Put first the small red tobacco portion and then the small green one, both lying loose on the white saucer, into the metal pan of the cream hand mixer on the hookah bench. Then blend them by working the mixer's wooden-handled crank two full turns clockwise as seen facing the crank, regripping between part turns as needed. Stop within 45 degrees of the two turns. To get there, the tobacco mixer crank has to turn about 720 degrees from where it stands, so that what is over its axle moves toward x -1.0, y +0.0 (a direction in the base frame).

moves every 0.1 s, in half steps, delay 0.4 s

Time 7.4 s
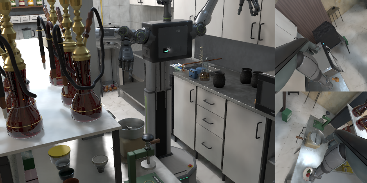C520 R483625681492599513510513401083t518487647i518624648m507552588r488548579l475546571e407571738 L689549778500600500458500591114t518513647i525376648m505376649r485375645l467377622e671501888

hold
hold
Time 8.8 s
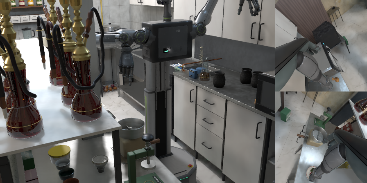C520 R483634684494599512506513401083t518487647i518624648m507552588r488548579l475546571e406577739 L689549778500600500458500591114t518513647i525376648m505376649r485375645l467377622e671501887

R495520502499504498500t500504501i500494501
R489546505500510496500t500508501i500491501
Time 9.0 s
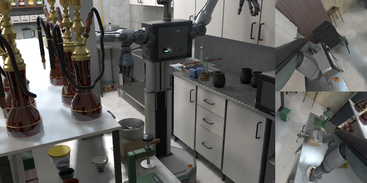C520 R483634685494599512506513401083t518487647i518624648m507552588r488548579l475546571e405576739 L689549778500600500458500591114t518513647i525376648m505376649r485375645l467377622e671501887

R481580506499516494500t500511501i500489501
R473602508499522494500t500511500i500490500
R465616511498528495500t500511500i500490500
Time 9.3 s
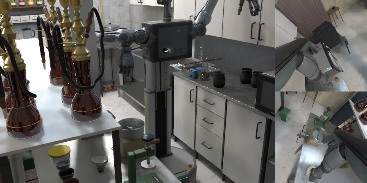C520 R483634685494599512506513401083t518487647i518624648m507552588r488548579l475546571e405576739 L689549778500600500458500591114t518513647i525376648m505376649r485375645l467377622e671501887

R457622512496532495500t500511500i500489500
R451622513495538498500t500511500i500489500
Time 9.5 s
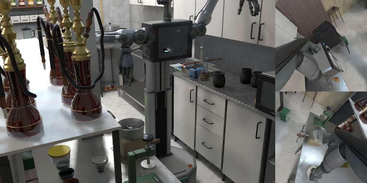C520 R483638685496599513503513401073t518493648i518616649m507552588r488548579l475546571e404582740 L690549778500600500458500591114t518513647i525376648m505376649r485375645l467377622e671501887

R446620511493542499500t500511500i500489500
R444610512490546502500t500510500i500489500
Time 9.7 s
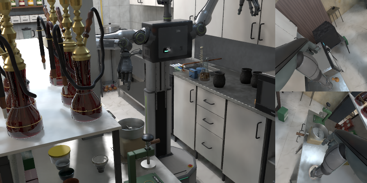C520 R481647685499599513498513401063t518500648i518610649m507552588r488548579l475546571e403592743 L690549778500600500458500591114t518513647i525376648m505376649r485375645l467377622e671501887

R442602512491546504500t500510500i500495500
R445594513490548507500t500503500i500495500
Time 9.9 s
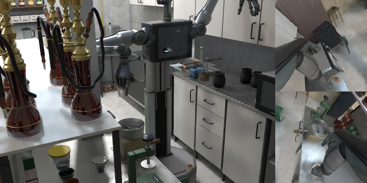C520 R478655685501599512491512401056t518505648i518605649m507552588r488548579l475546571e403598745 L689549778500600500458500591114t518513647i525376648m505376649r485375645l467377622e671501887

R447590515490548507500t500503500
R448584516490548507500
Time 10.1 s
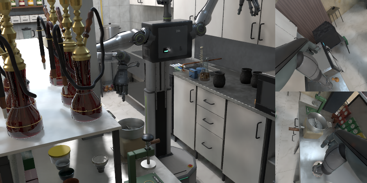C520 R473667686503599510477510403043t518513648i518596649m507552588r488548579l475546571e403616753 L689549778500600500458500591114t518513647i525376648m505376649r485375645l467377622e671501887

R447580519492548508500t500510499i500490499m500500497r500500498l500501498
R449578523492548508500t500501500i500499500m501500500r501500500l500500499
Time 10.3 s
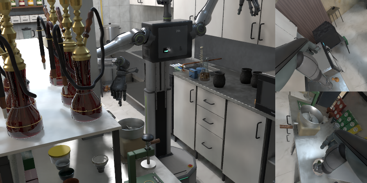C520 R469674686504600507467508406037t518518648i518592649m507552588r488548579l475546571e404622756 L689549778500600500458500591114t518513647i525376648m505376649r485375645l467377622e671501887

R450580526492546508500t500505499i500495499m501500500r500500499
R452582530492546508500t500497500i500505500m500500502r500500501l500500501
